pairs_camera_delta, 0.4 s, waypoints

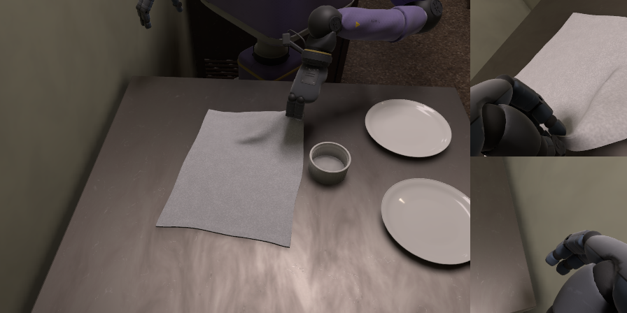R -184 -362 995, 3 65 76, -77 50 -40, 83, tips 17 -11 104, 26 92 107, 7 92 107. L 142 -100 901, 3 64 77, 36 -72 59, 0, tips 17 -32 106, 26 -46 107, 7 -46 107. Camera 1596, -3 -66 -75

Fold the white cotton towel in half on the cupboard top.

R: position x=+0 y=+0 z=+0 rotation rx=-0.1 ry=+0.0 rz=+0.0 | L: position x=-13 y=+5 z=-65 rotation rx=-0.1 ry=-0.5 rz=-0.6 thumb thumb_x=+4 thumb_y=-34 thumb_z=-18 index index_x=+0 index_y=+21 index_z=-14 middle middle_x=+0 middle_y=+13 middle_z=-7
